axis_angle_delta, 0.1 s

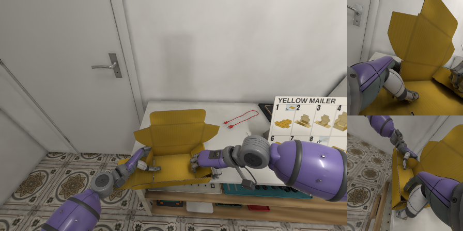R 415 -95 807, 2 0 -100, 32 95 0, 61, tips 14 9 124, 21 85 126, 4 85 125, -12 86 121. L 474 102 777, 24 -82 -52, -94 -8 -32, 62, tips 27 -9 125, 21 -86 126, 4 -86 125, -11 -84 122. Base. Camera 171 6 1314, 75 6 -66, 8 -100 0

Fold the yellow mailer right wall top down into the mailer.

right position: 1.3 -0.5 0.0; rotation: 0.06 0.07 1.00 8.0; gripper: 6.1; thumb: 0.1 0.0 0.0; index: 0.0 0.0 0.0; middle: 0.0 0.0 0.0; ring: 0.0 -0.2 0.0
left position: -0.2 0.0 -0.7; rotation: 0.91 0.12 -0.39 0.8; gripper: 7.0; thumb: -1.2 0.9 0.0; index: 0.0 0.1 0.0; middle: 0.0 0.0 0.0; ring: -0.1 0.4 0.0
base: 0.0 0.0 0.0
